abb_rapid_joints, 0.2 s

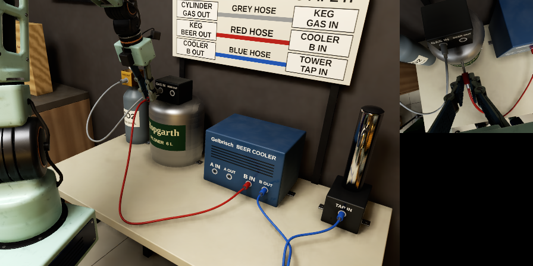R joints -33 15 -36 105 5 43 12, 558 -15 1053, 33 -10 -94, -28 -96 1, 15. Torso joints 331. Base. Camera -338 -428 1358, 88 24 -41, 27 -96 3
MoveAbsJ [-32.7,15.0,-36.2,105.3,4.8,43.3,12.2], vmax, fine, tool0;
g_MoveTo 14.7;
Set_torso [330.6];
Set_base [0.0,0.0,0.0];

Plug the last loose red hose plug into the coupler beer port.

MoveAbsJ [-31.6,19.2,-38.0,100.8,9.4,44.4,9.6], vmax, fine, tool0;
g_MoveTo 0.1;
Set_base [0.0,0.1,0.0];
